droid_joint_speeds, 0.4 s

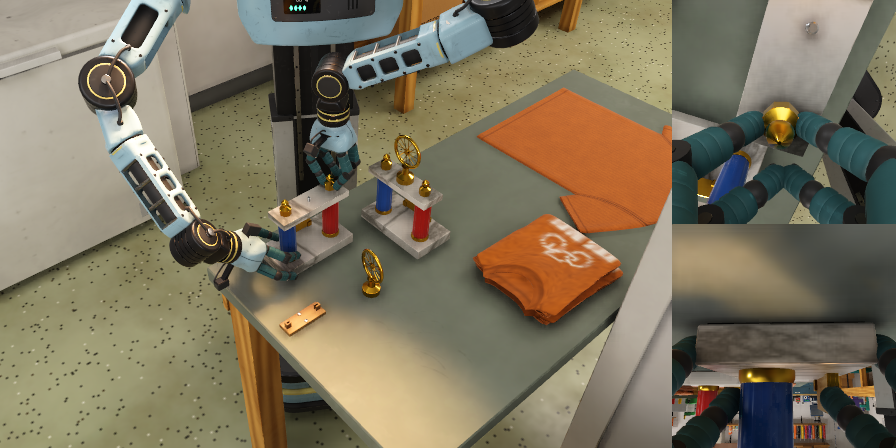R joints 53 40 -101 70 -46 61 -31, 351 -125 31, -41 67 -62, -85 -53 0, 90, tips 19 -52 131, 19 55 131, -19 31 132, -19 -34 132. L joints 93 10 -118 119 -101 64 -19, 279 -5 158, 0 1 -100, -64 -77 0, 14, tips 19 13 130, 19 -17 130, -19 -5 130, -19 5 130. Torso joints 845. Base. Camera 1320 -154 985, -73 11 -67, 15 99 0

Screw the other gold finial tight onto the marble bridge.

[0.00, 0.00, 0.00, 0.00, 0.00, 0.00, 0.00, 0.32, 0.000, -0.032, 0.003, 0.000, 0.050, 0.008, 0.000, 0.050, 0.007, 0.000, -0.052, 0.007, 0.05, 0.03, -0.04, 0.01, 0.02, -0.06, -0.77, 1.00, 0.000, 0.000, 0.000, 0.000, 0.000, 0.000, 0.000, 0.000, 0.000, 0.000, 0.000, 0.000, 0.000, 0.000, 0.000, 0.000]
